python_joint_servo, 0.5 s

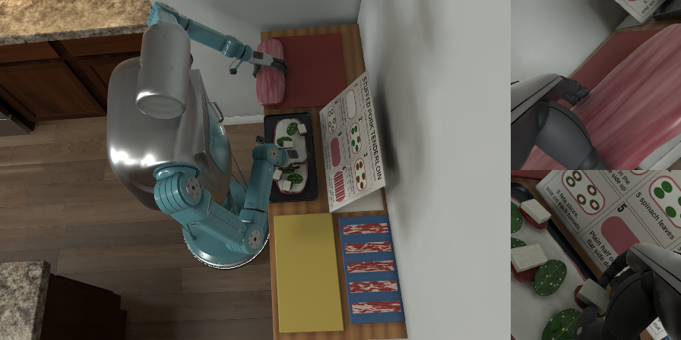R joints 27 19 -69 108 -3 -81 62, 370 -20 914, 1 0 -100, 99 17 0, 16, tips 17 25 107, 17 67 108, 7 45 63. L joints -31 58 -8 96 -5 -1 57, 332 430 862, 27 -6 -96, -95 16 -28, 96, tips 16 21 118, 22 -111 121, 2 -107 122. Torso joints 452. Base. Camera 288 -636 2367, -4 39 -92, 99 -11 -9
right.servo_j([0.477, 0.331, -1.202, 1.890, -0.044, -1.416, 1.088])
right.gripper.move(0.016)
right.move_thumb(0.017, 0.025, 0.107)
right.move_index(0.017, 0.067, 0.108)
right.move_middle(0.007, 0.045, 0.063)
left.servo_j([-0.537, 1.010, -0.141, 1.675, -0.087, -0.022, 1.003])
left.gripper.move(0.096)
left.move_thumb(0.016, 0.021, 0.118)
left.move_index(0.022, -0.111, 0.121)
left.move_middle(0.002, -0.107, 0.122)
torso.move(0.452)
base.move(0.000, 0.000, 0.000)

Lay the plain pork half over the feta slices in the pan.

right.servo_j([0.578, 0.498, -1.257, 1.931, 0.208, -1.142, 0.814])
right.gripper.move(0.001)
right.move_thumb(0.017, 0.031, 0.104)
right.move_index(0.018, 0.061, 0.106)
left.servo_j([-0.545, 1.014, -0.134, 1.685, -0.086, -0.030, 1.004])
left.move_thumb(0.014, 0.016, 0.119)
left.move_index(0.022, -0.108, 0.122)
left.move_middle(0.003, -0.094, 0.122)
